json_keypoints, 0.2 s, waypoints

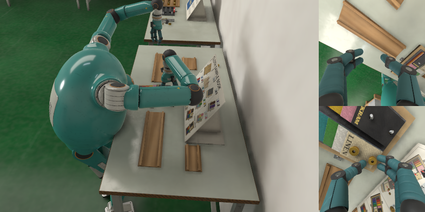R 392 2 908, 1 -1 -100, 98 20 0, 24, tips 0 -21 145, 12 20 146, -12 20 146. L 450 380 1043, 0 0 -100, 13 -99 0, 40, tips 0 29 145, 12 -28 146, -12 -28 146. Base. Camera -58 -1113 1813, 26 72 -64, 94 -33 1
{"right": {"points": [390.9, 3.1, 1028.1, 370.1, -2.4, 908.1, 413.0, 6.2, 908.2], "thumb": [0.0, -21.1, 145.1], "index": [11.5, 19.8, 146.3], "middle": [-11.5, 19.6, 146.4]}, "left": {"points": [450.2, 380.7, 1162.5, 453.4, 350.7, 1042.6, 445.8, 410.1, 1042.4], "thumb": [0.0, 29.2, 145.5], "index": [11.5, -27.8, 146.4], "middle": [-11.5, -27.8, 146.5]}, "base": [0.0, 0.0, 0.000]}

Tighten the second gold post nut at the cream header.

{"right": {"points": [391.8, 2.8, 1029.1, 371.0, -4.2, 909.1, 414.0, 7.3, 909.2], "thumb": [0.0, -21.2, 145.0], "index": [11.5, 20.2, 146.3], "middle": [-11.5, 20.0, 146.5]}, "left": {"points": [450.2, 380.7, 1162.4, 453.4, 350.8, 1042.5, 445.8, 409.9, 1042.4], "thumb": [0.0, 28.7, 146.0], "index": [11.5, -27.4, 146.3], "middle": [-11.5, -28.0, 146.4]}}
